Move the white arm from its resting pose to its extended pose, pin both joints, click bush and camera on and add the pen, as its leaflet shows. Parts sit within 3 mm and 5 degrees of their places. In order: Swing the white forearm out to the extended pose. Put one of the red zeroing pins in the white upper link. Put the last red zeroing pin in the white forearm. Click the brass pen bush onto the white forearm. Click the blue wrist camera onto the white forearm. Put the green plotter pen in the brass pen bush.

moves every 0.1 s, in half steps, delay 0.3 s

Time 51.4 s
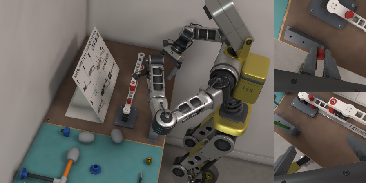C542 R560799615455583467443502582108e604787694 L544801571501600500496500600016e552766503

L481502539500534500500e480492535
L481500539500534500500
L481502539500534500500
L481502537502534500500
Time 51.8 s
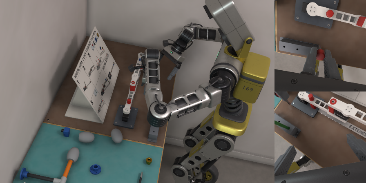C542 R560799615455583467443502582108e605787694 L540801580500600500521500598016e547764510

L481500537502532500500e486488532
L483498538500532500500e486478532
L484498536500532502500e488484534
L482498535500532502500
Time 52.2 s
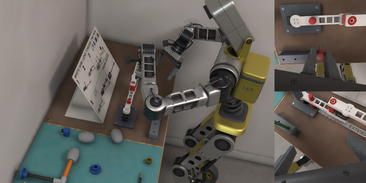C542 R560799615455583467443502582108e605787694 L536801588500600500546500589016e543764519

L482500533500530500500
L484500534500528500500
L486500532502526500500
L487500528502524500500
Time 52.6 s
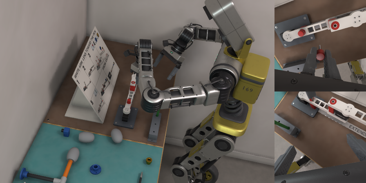C542 R560799615455583467443502582108e604788694 L532801596500600500566500575016e541761527

L488500524500522500500
L488500524500522500500
L490500523500520500500
L493500519500516502500
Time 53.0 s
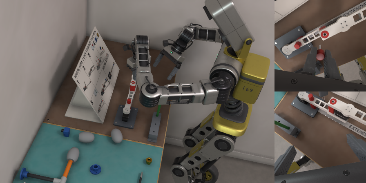C542 R560799615455583467443502582108e604788694 L529801603500600500580500560016e539761533

L496500511
L497500504500502500500
hold
hold
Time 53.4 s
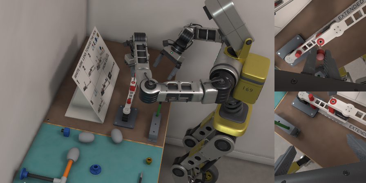C542 R560799615455583467443502582108e604788694 L527801608500600500588500548016e539761539

L502504500
L500506500
L500508500
L500508500
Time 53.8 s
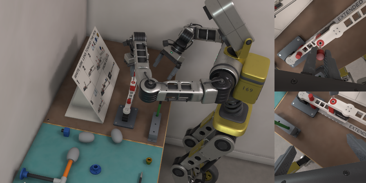C542 R560799615455583467443502582108e604788694 L527801609500600500588500547016e539760539

L500506500
L500506500
L500506502
L500506502
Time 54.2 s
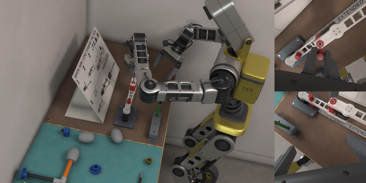C542 R560799615455583467443502582108e604788694 L527803609500600500588500547016e539761539

L500506500
L500506500
L500506500
L500504500
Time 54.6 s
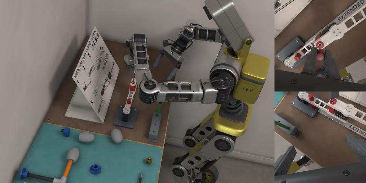C542 R560799615455583467443502582108e604788694 L527804609500600500588500547016e539762539

L500504500
L500504500
hold
hold
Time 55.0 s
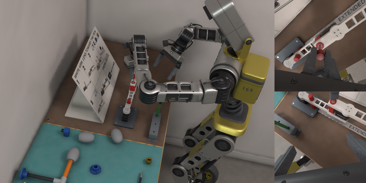C542 R560799615455583467443502582108e604788694 L527805609500600500588500547016e539763539

hold
L500502500
L500504500
L498506500
L498508498
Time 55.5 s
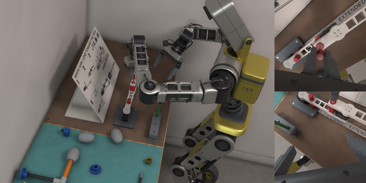C542 R560799615455583467443502582108e604788694 L527806609500600500588500547016e539763539

L500508498
L500508500
L500508500
L500508500
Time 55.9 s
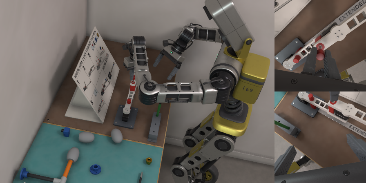C542 R560799615455583467443502582108e604788694 L527807609500600500588500547016e539763539

L500506500
L500504502
hold
L500502500
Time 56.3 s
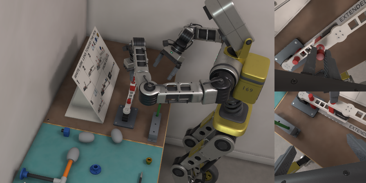C542 R560799615455583467443502582108e604788694 L527809609500600500588500547016e539764539

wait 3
L500502500
L500504500
L500506500
L500506500
